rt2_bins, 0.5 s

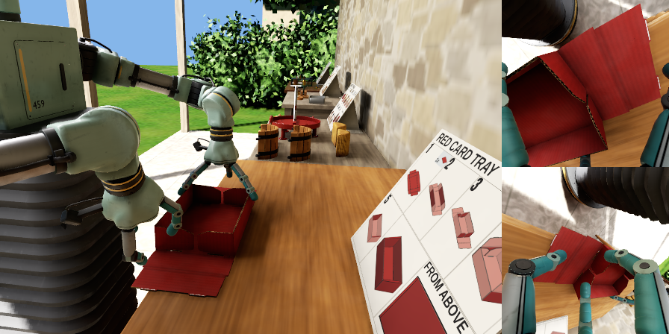R 412 -215 865, -3 46 -89, -5 89 46, 65, tips 0 -40 147, 35 21 147, -35 20 147. L 470 131 817, 0 -2 -100, 0 100 -2, 142, tips 0 109 127, 95 -55 129, -96 -56 128. Base. Camera 666 -746 1187, -13 94 -31, 99 14 1

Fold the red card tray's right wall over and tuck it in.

0 119 118 83 149 129 130 137 128 128 128 128 128 128 128 128 128 128 128 128 128 128 128 0 128 128 128 128 128 128 129 129 128 128 128 128
